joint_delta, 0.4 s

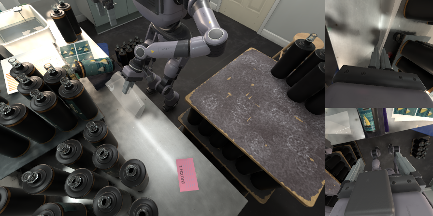R joints 118 0 -97 78 -62 89 -104, 401 47 299, 0 0 -100, 0 -100 0, 94. L joints 79 64 -95 112 48 -57 -28, 513 312 98, 58 1 -82, 82 0 58, 6. Torso joints 335. Camera 692 775 705, -35 -39 -85, -76 65 2

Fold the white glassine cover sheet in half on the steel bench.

L441468493442371578569499
